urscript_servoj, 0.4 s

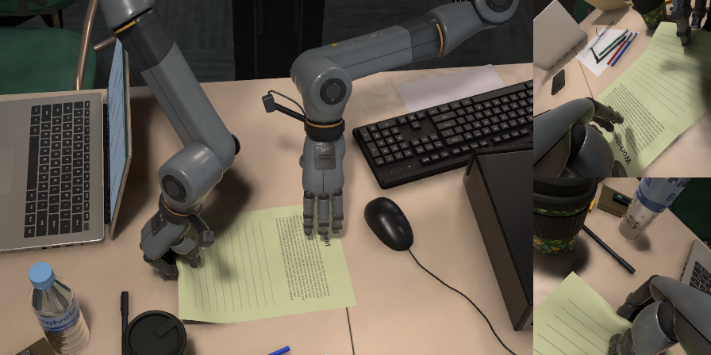R joints 92 32 -125 71 104 -55 133, 652 -177 31, -6 37 -93, 14 -92 -37, 10, tips 17 34 124, 25 59 125, 6 61 125, -14 59 121. L joints 38 34 -62 105 23 -82 73, 534 40 49, -17 1 -99, -99 -3 17, 96, tips 17 13 122, 29 -106 123, 6 -107 125, -18 -107 121. Torso joints 632. Camera 1333 -57 1202, -59 1 -81, 2 100 0
servoj([1.6121, 0.5665, -2.1896, 1.2478, 1.8231, -0.9551, 2.3213]) # right
rq_move(229) # right
set_thumb([0.017, 0.034, 0.124]) # right
set_index([0.025, 0.059, 0.125]) # right
set_middle([0.006, 0.061, 0.125]) # right
set_ring([-0.014, 0.059, 0.121]) # right
servoj([0.6663, 0.6005, -1.0879, 1.8321, 0.4036, -1.4251, 1.2668]) # left
rq_move(0) # left
set_thumb([0.017, 0.013, 0.122]) # left
set_index([0.029, -0.106, 0.123]) # left
set_middle([0.006, -0.107, 0.125]) # left
set_ring([-0.018, -0.107, 0.121]) # left
set_torso([0.632])

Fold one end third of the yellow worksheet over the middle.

servoj([1.6144, 0.5726, -2.1903, 1.2537, 1.8218, -0.9545, 2.3211]) # right
rq_move(255) # right
set_thumb([0.017, 0.043, 0.123]) # right
set_index([0.023, 0.049, 0.124]) # right
set_middle([0.006, 0.051, 0.124]) # right
set_ring([-0.012, 0.050, 0.121]) # right
servoj([0.6464, 0.5820, -1.1116, 1.7809, 0.3763, -1.3793, 1.2677]) # left
set_thumb([0.017, 0.014, 0.121]) # left
set_index([0.029, -0.107, 0.124]) # left
